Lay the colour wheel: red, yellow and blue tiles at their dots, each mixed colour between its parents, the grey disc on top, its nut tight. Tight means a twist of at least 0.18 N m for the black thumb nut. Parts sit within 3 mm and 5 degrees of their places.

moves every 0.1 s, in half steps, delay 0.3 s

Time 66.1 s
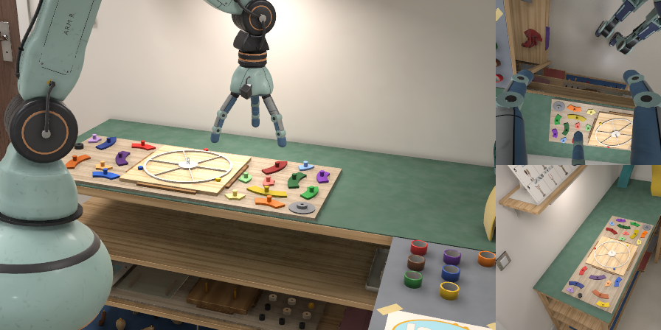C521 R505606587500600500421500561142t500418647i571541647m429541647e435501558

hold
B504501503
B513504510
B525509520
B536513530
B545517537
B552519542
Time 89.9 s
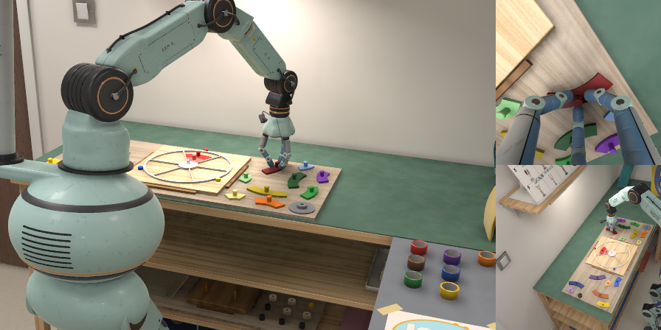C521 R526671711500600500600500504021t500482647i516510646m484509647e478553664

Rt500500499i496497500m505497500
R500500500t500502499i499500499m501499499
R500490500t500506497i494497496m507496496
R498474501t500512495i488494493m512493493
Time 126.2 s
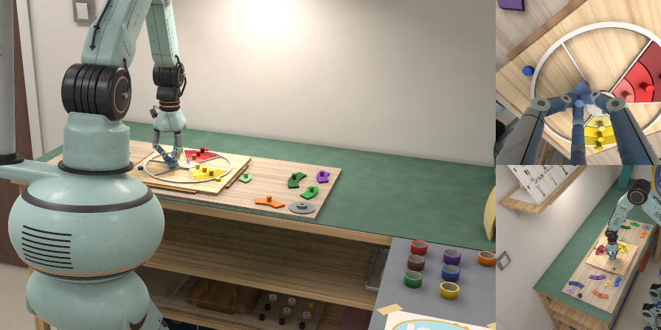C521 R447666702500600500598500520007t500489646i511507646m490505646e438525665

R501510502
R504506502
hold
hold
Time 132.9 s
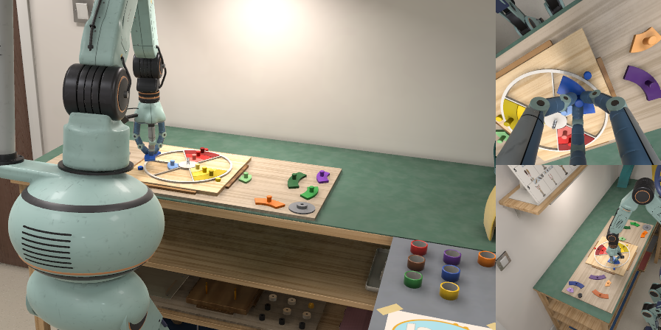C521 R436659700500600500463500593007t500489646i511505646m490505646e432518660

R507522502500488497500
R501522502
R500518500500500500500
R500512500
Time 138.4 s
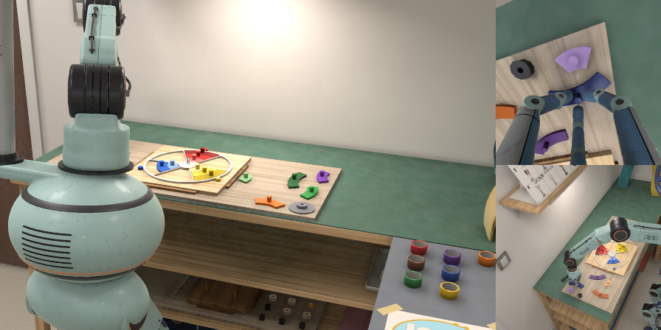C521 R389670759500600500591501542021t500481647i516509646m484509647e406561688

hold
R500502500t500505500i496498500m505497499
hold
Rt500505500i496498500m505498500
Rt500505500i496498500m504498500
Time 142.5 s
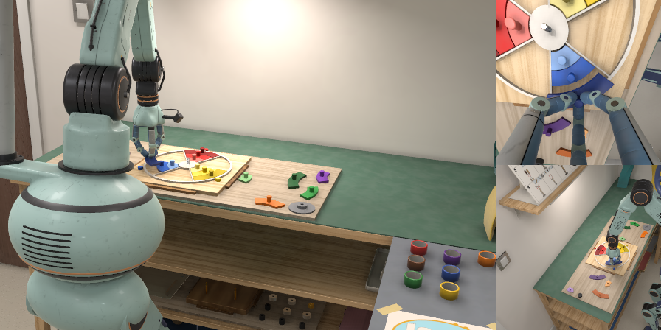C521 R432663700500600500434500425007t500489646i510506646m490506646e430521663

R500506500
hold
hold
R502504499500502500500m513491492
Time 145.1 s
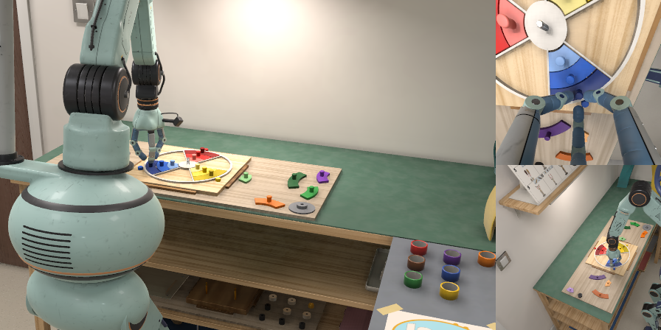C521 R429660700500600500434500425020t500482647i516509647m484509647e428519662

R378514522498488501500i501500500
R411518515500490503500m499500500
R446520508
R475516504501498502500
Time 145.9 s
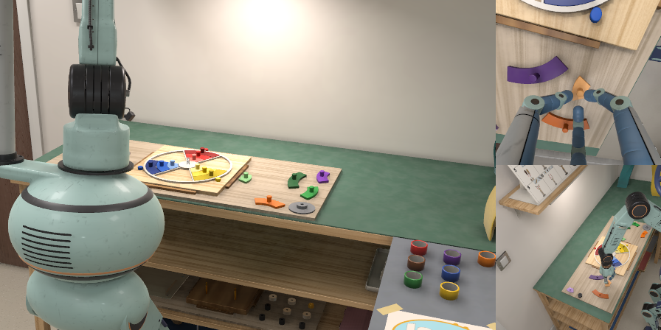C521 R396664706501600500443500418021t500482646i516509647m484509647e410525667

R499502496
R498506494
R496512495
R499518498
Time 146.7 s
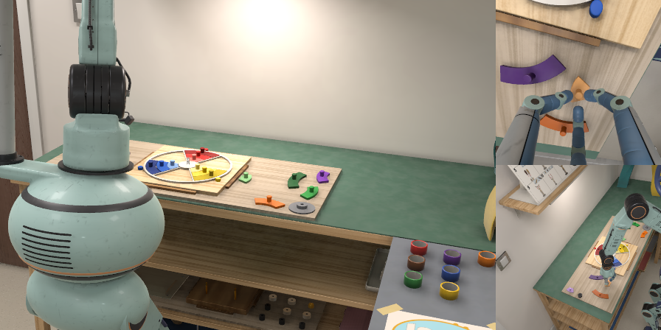C521 R396668706500600500443500418021t500482646i516509647m484509647e410527670

hold
hold
R500502500t500504500i495498500m504497500
hold
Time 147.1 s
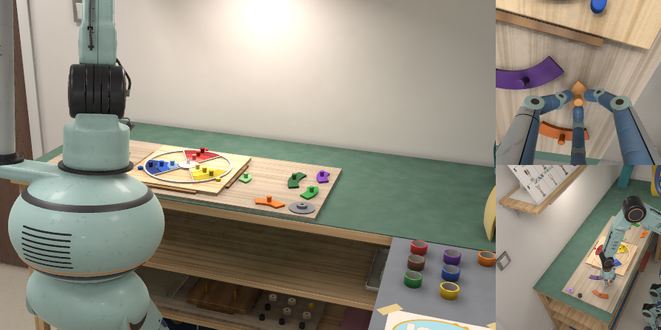C521 R396671706500600500443500418021t500482646i516509647m484509647e409529671

Rt500504500i495497500m505498500
Rt500504500i501500500m505498500
Rt500504500m505498500
R500500500t500499500m502499500
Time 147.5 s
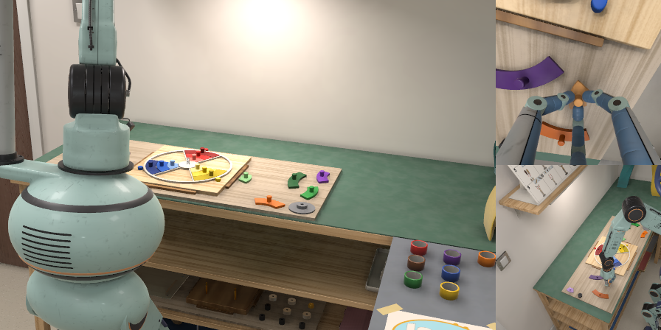C521 R396671706500600500443500418012t500486646i512507647m488507647e409529671

R500490500t500504498i493496497m505496497
R503474500t500508496i487493494m509494494
R513460500500504500500t500509496m509494494
R527456499500512500500t500508496i490494495
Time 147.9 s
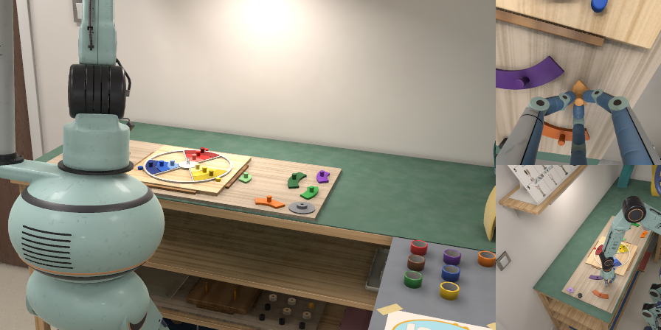C521 R396669706500600500443500418009t500487646i512507646m491506646e409529671

R553458500500522500500
R577466502498528501500t500508496i490493495
R596482505498536501500m509495494
R609496505499542498500i490493494m510494494
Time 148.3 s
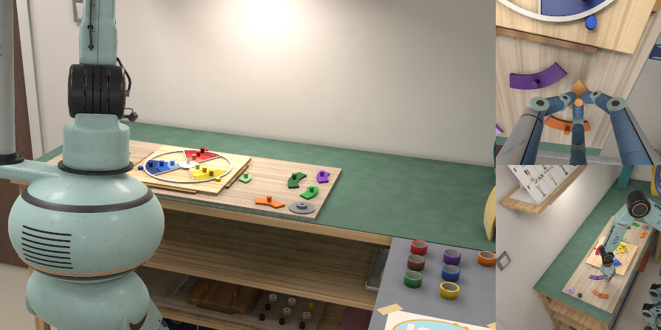C521 R402661706500600501435501424008t500488646i511507646m491505646e414522665

R616500505499544498500t500509496
R616498505499544498500t500510495i488491493m511493493
R615500503500544497500t500511494i487491492m512493492
R614502504500544497500
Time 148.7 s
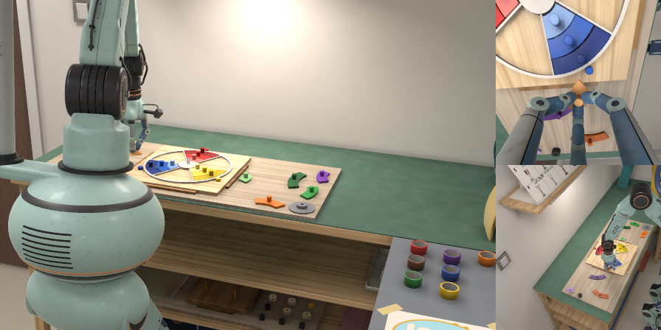C521 R425659706499600500416499447008t500488646i511507646m491505646e426520663

R615500506500544500500
R614498504500542500500
R600500502500538497500
R584506502500534497500
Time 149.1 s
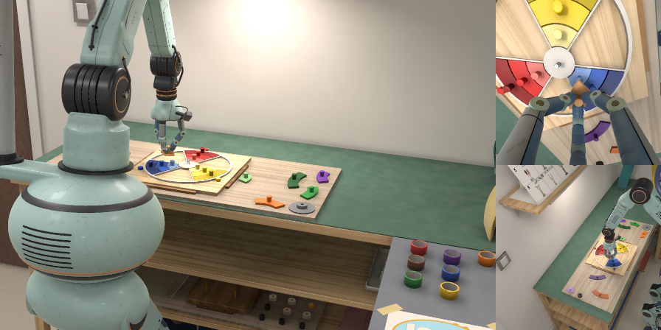C521 R451658707499600500402499478007t500488646i511506646m491505645e439522663

R560512503499524498500
R537518502499514498500
R516522501i488490492
R504524502
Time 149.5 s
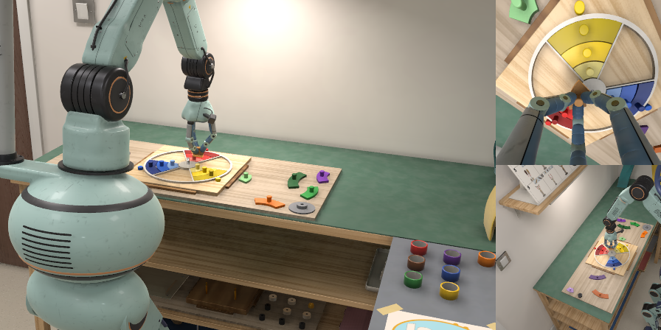C521 R470660707499600500400499503007t500488646i511506646m491505645e448526663

R498520501
R500512500
R500506500
hold
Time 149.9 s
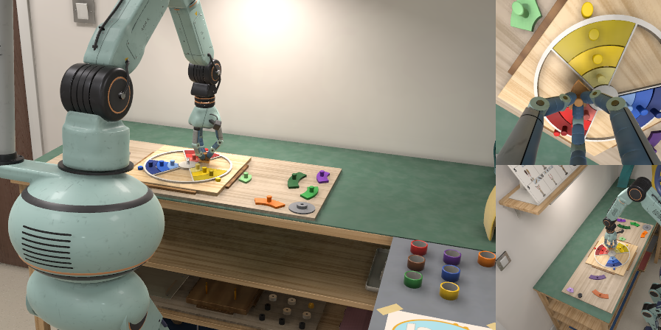C521 R472664708500600500400500505007t500488646i511506646m491505645e450529665

Rm511493493
hold
R500502500
R498506501
R497510502500498500500
R498512501
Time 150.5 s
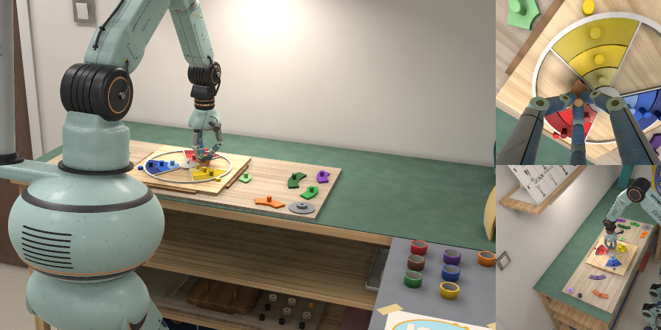C521 R472665708500600500400500505007t500488646i511506646m491504645e451530666

R500512500
R497510500
R494506499
hold
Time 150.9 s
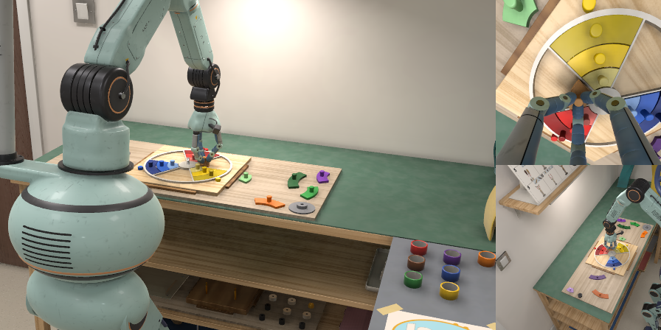C521 R472668708500600500400500504007t500488646i511506646m491504645e451531667

Ri488490492m510492493
hold
hold
R499506498t500506497i494495496m505496497
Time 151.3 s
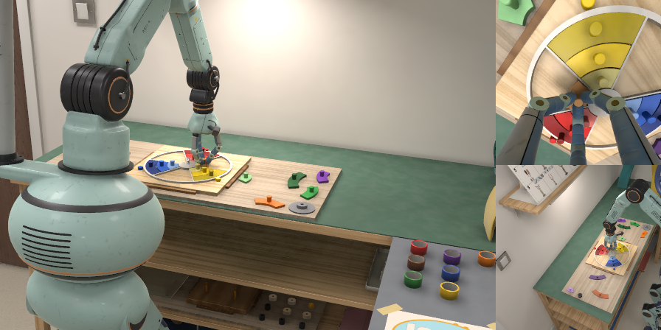C521 R471668708500600500400500504007t500488646i511505646m491504646e451531667

Rt500501500i499500500m500501500
Rt500498500i502501500m498501500
Rt500495500i504502500m496502500
hold
R499502498
R499488498i503502501m497502501
R499470498t500498501
R507456492500502500500i501501501m498502501
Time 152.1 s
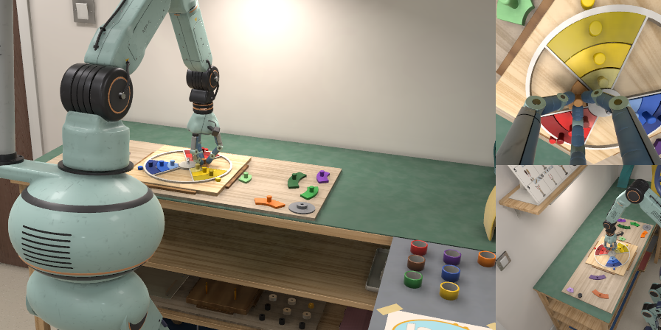C521 R471668708500600500400500504014t500484645i514507645m488506645e451531667

R517454480500506500500m498502501
R534472459500514500500t500499501
R550492440500520500500i500501500
R564500426500526500500m499501500
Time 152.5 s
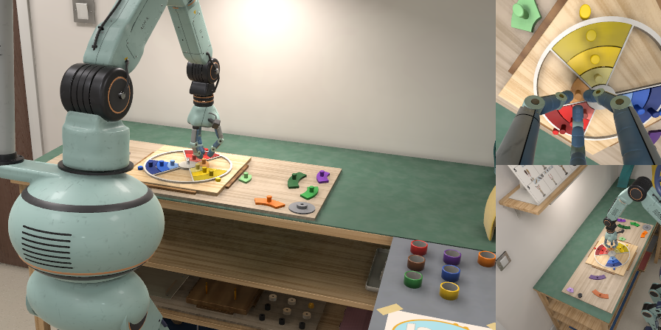C521 R473660705500600500400500507019t500483646i516508646m485508646e450525662

R570500417500528500500
R574500412500528500500
R575500410498530501500
R573500414497530500500
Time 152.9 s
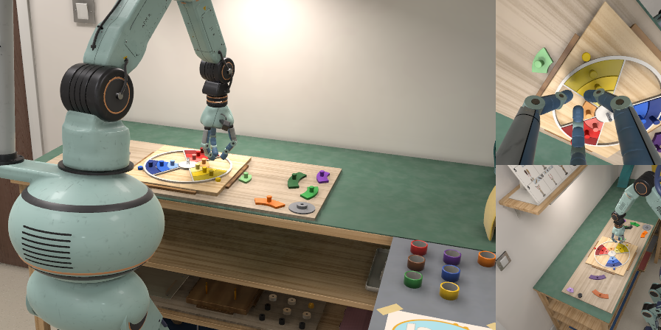C521 R485659690500600501403500525021t500482647i516509646m484509646e457522655

R574500412499530498500
R575502410499530498500
R572506413499528498500
R564510422499526498500
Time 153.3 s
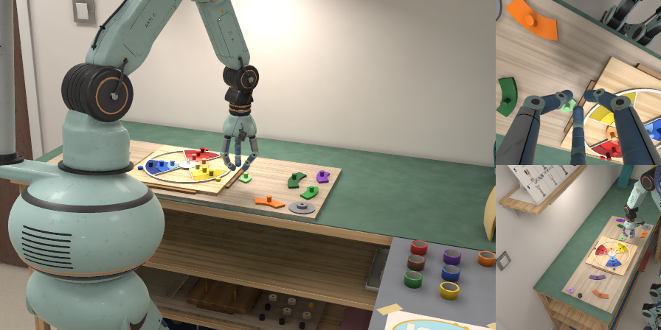C521 R502659670499600501412499547021t500482647i516509646m484509646e466521645

R555514433499522498500
R539518455499516498500
R524520472497510500500
R509514488
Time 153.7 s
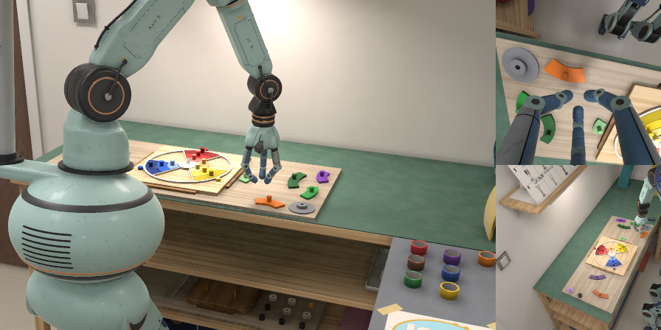C521 R517661651500600501424499565021t500482647i516509646m484509646e475523637

R503508498
R500504500
hold
hold
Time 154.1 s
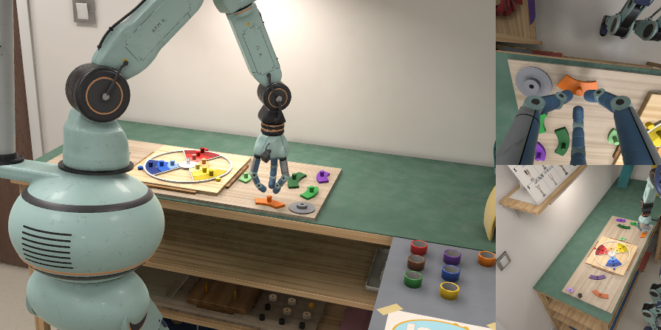C521 R519664648500600500426500567021t500482647i516509646m484509646e479525636

hold
R497510500
R495522496
R498526497
R500524500
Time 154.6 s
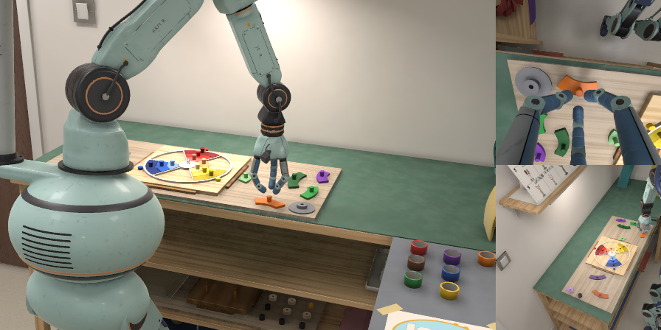C521 R519665648500600500426500567021t500482647i516509646m484509646e479526637

R501518502
R500512500
R500506500
hold
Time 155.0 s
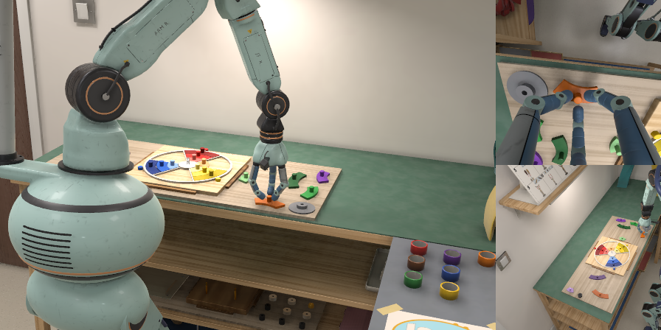C521 R519670648500600500425500567021t500482647i516509646m484509646e482529638

hold
R500502500t500505500i496498500m504498500
hold
Rt500501500i496498500m504498500
Rt500498500i496498500m504498500
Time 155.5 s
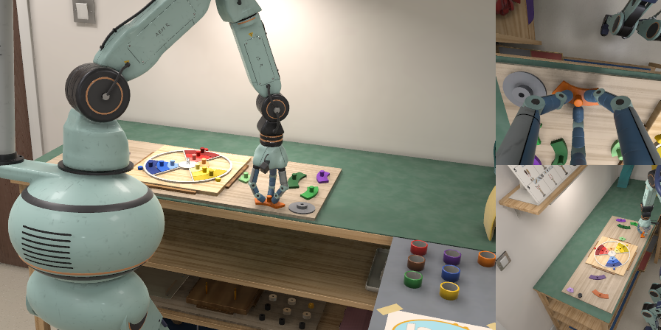C521 R519671648500600500425500567019t500482647i515509646m485509646e482530638

Ri500499500m504498500
Rt500502499i498499499m502499499
R500490500t500508497i492496496m507496496
R498476501t500512495i486493492m512493492
R493462508500504500500t500511495i485492491m514493491
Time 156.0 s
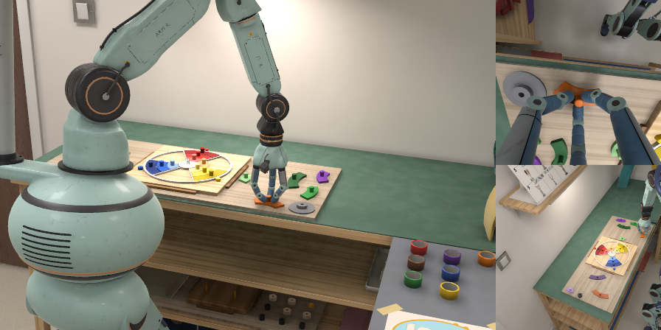C521 R519671648500600500425500567013t500484647i513507647m489506647e482530638

R486454521500510500500
R471458542501518502500
R459468561501528502500
R449482579500534500500
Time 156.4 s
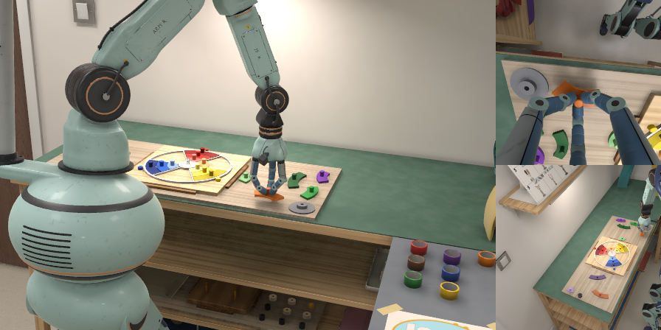C521 R517663650500600500428500569007t500488645i511506646m490505645e477524637

R445496587500538500500
R442500589500540500500
R439500591501540502500
R439498591501540502500
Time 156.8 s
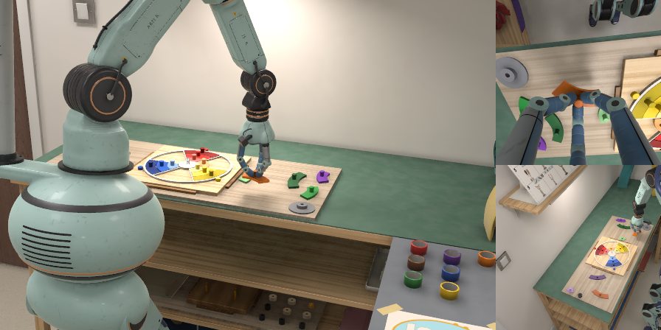C521 R507659666500600500447500585007t500488645i511506646m490505645e468521644

R440498596501542502500
R442500592501540502500
R440500590501540502500
R446502578503536500500
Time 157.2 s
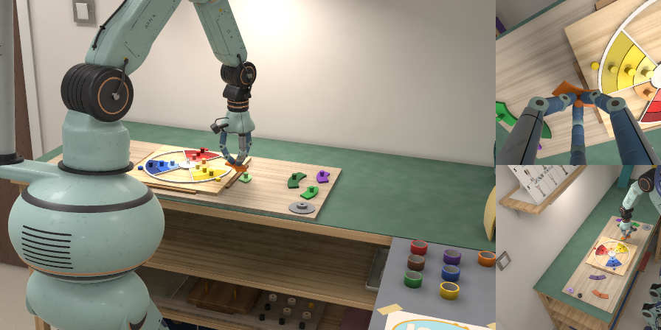C521 R494659687500600500475501597007t500488645i511506646m490505645e460523653

R455506567503532500500i487493492m513495492
R469512549501524502500
R482518529500514500500
R491522514
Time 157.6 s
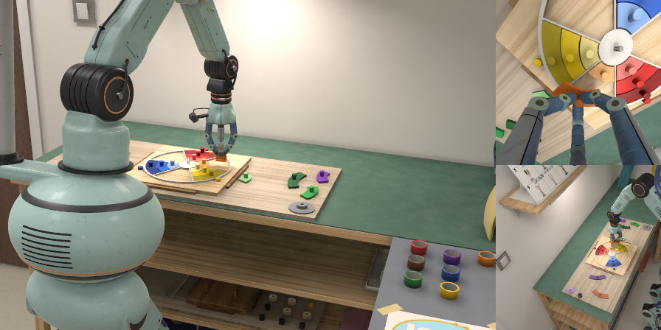C521 R482659705500600500503500600007t500488645i511506645m490505645e454527661

R498522504
R500520500
R501514502
hold
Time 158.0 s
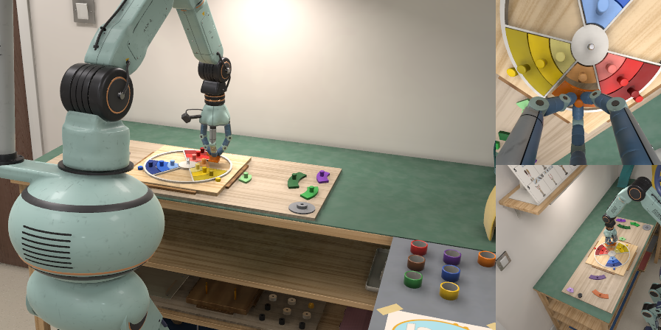C521 R479664709500600500509500600007t500489645i511506645m490505645e454531665

hold
hold
R502504499501494502500
R503510498500488500500
R503512498500492500500
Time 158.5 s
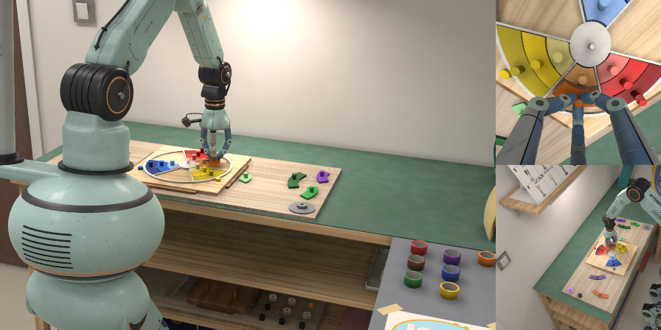C521 R479665709500600500509500600007t500489645i511506645m490505645e454532666

R500510500
R497508500m513495493
R494506499
R496504498
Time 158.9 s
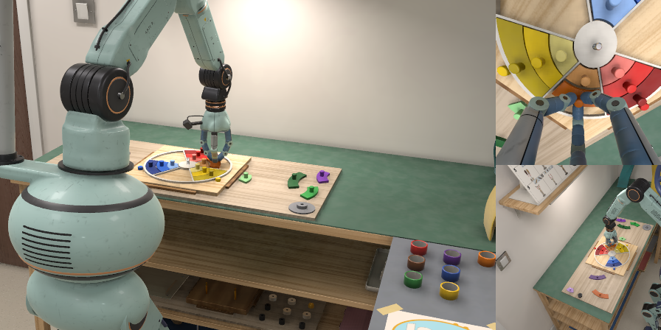C521 R480667709500600500504500600007t500489645i511506645m490505645e455533666

hold
hold
Rt500504498i493496497m507498497
R500504500t500499500i499500500m501500500
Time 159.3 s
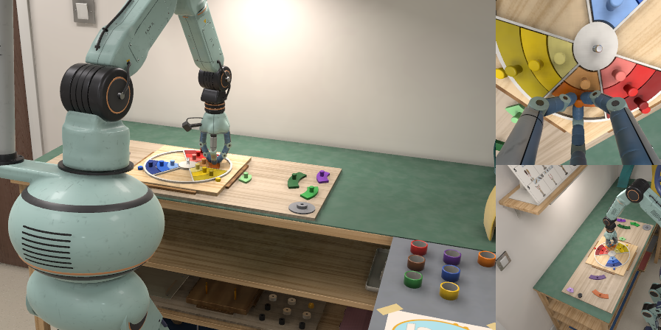C521 R479668709500600500504500600008t500488645i511506645m490505645e455533667

Rt500498500i502501500m498501500
Rt500497500i503502500m497502500
hold
R499502498
R499486498t500497501i502501501
R497468500500498500500i502501501m498501501
R486456501500492500500t500499500i501500500
R470456500500484500500t500499501m498501501
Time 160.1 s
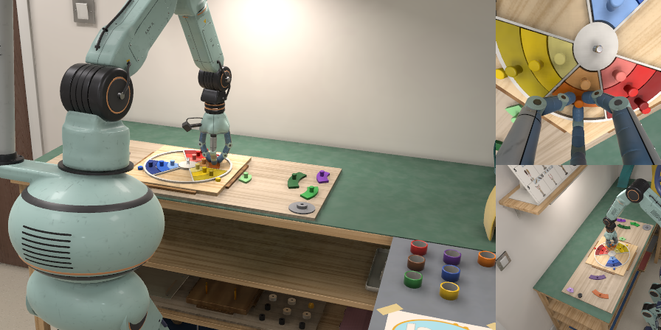C521 R479667709500600500504500600014t500485645i513508645m487507645e455533666

R445470504500470500500t500498501i501501501
R419490506500454500500i502501501m498501501
R399500506500444500500
R384500505498436501500t500499500m499501500
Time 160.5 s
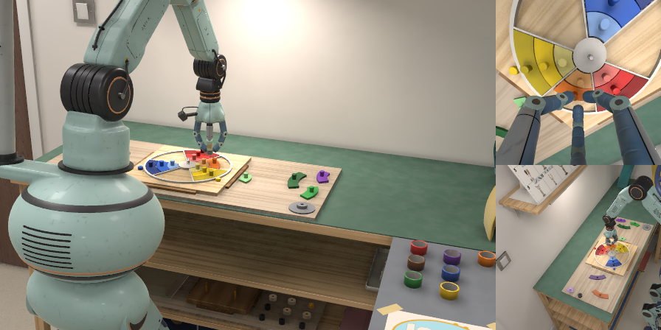C521 R472659709500600501490499600017t500483646i514508646m485508646e449526663

R380500508498432501500
R380498508500432500500
R383500508500434500500
R380502508498432501500
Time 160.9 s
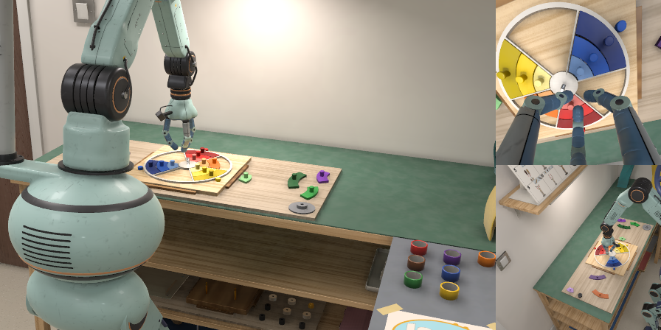C521 R448659711500600500446500584020t500482646i516509646m484509646e437523664

R380502508500432503500
R380500508501432502500
R382498509500434500500
R383500511498436501500
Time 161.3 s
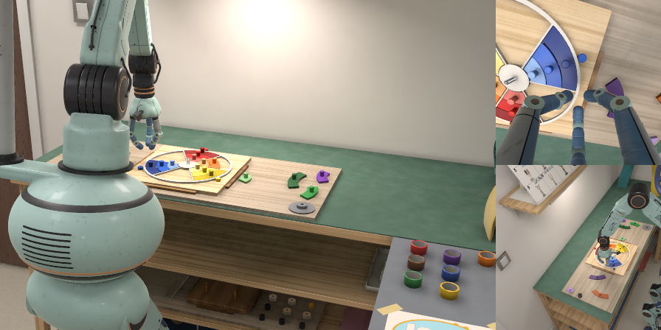C521 R421659713500600500411500545020t500482646i516509646m484509646e424523666

R380502511500432503500
R382506507501434502500
R392510506501440502500
R409514506500450503500
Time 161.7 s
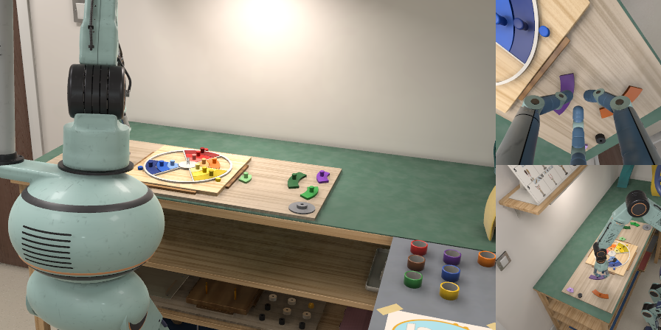C521 R395659716501600500400501496020t500482646i516509646m484509646e410525668

R434518505500464503500
R462518503501478502500
R483514500
R496508501500498500500
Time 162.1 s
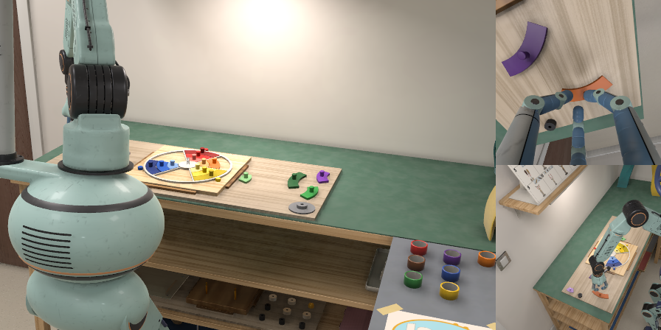C521 R375662717500600500409500458021t500482646i516509646m484509646e399530670

hold
hold
hold
R499504496
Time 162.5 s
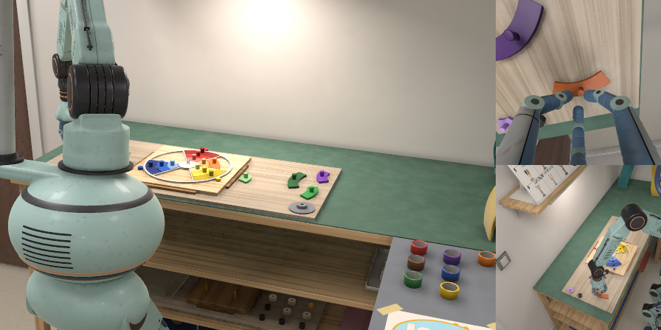C521 R373664717500600500411500454021t500482646i516509646m484509646e398532671

R498508491
R498512494
R499516496
R499520498
R500522500
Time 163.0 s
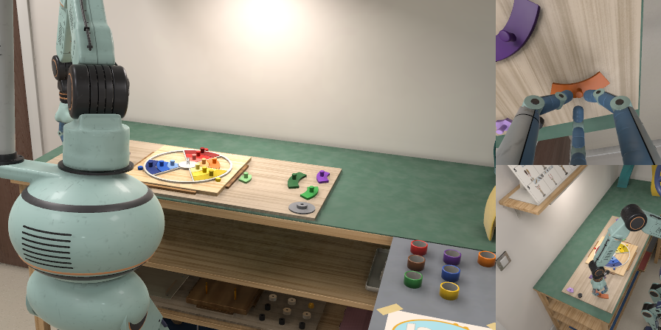C521 R372665716500600500411500454021t500482646i516509646m484509646e397533671

R500520500
R500514500
hold
hold
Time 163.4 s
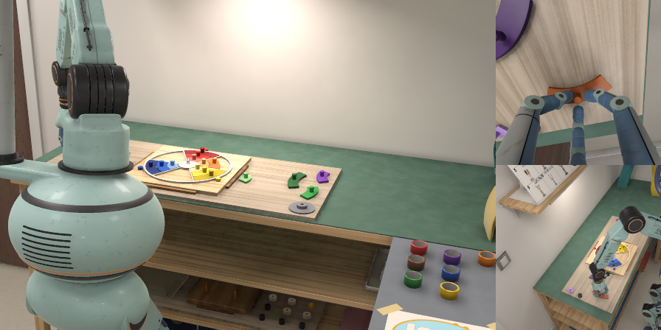C521 R372670716500600500411500454021t500482646i516509646m484509646e396536673

hold
R500502500t500504500i496498500m504498500
hold
Rt500504500i496498500m504498500
Rt500504500i496498500m504498500
Rt500504500i496498500m504498500
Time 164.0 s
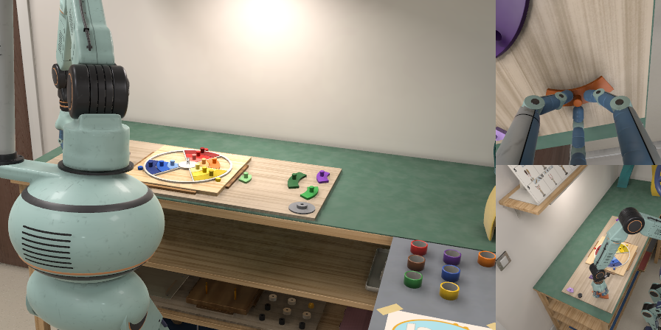C521 R372671716500600500411500454015t500485646i514508647m486508646e396536673

Rt500499500i496497500m500499500
R500488500t500504498i495497497m505497497
R503474500t500509495i490494493m511494493
R513460500500508500500t500513493i486492490m516492490
